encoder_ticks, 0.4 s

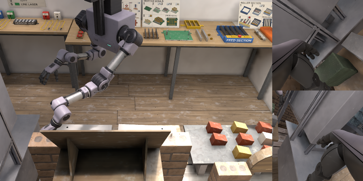R joints -28 1 138 0 -53 1, 373 -272 192, 34 0 -94, 94 0 34, 96, tips 15 -12 123, 26 105 124, 5 106 125, -16 106 122, -40 102 103. L joints 42 -11 52 9 -58 -54, 703 127 130, 22 19 -96, -64 77 1, 84, tips 15 3 125, 25 -96 126, 5 -96 126, -15 -97 122, -38 -95 107. Torso joints 458. Base. Camera 1156 1075 1297, -63 -46 -63, -61 79 3
1732,2056,3614,2050,1446,2054,96,15,-12,123,26,105,124,5,106,125,-16,106,122,-40,102,103,2524,1927,2636,2152,1393,1431,84,15,3,125,25,-96,126,5,-96,126,-15,-97,122,-38,-95,107,458,0,0,2048

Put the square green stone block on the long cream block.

1733,2056,3614,2050,1446,2054,96,15,-12,123,26,105,124,5,106,125,-16,106,122,-40,102,103,2548,1937,2499,2184,1509,1398,59,15,-11,125,24,-82,126,5,-82,126,-14,-83,122,-35,-81,110,458,0,0,2048
